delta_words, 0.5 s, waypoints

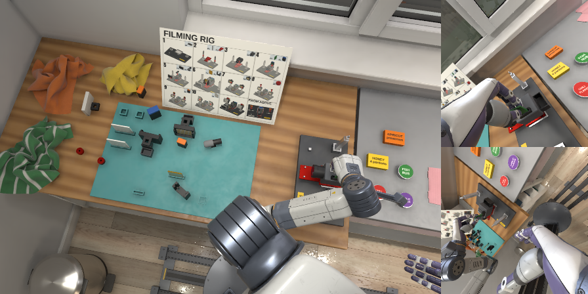R 494 861 -20, -94 -4 33, 4 97 24, 96, tips 15 -12 123, 21 106 124, 4 106 125, -13 107 122, -28 104 102. L 363 972 232, 0 100 0, -19 0 -98, 0, tips 14 -39 124, 23 -52 126, 6 -54 125, -10 -43 56, -22 -41 51. Base. Camera 1139, 0 95 31, 100 0 0

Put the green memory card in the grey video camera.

R right 0 L down 3 away 1 tipaway 4 ccw 5t503482493i497511495m500507496r500500500l501501500 B500500500
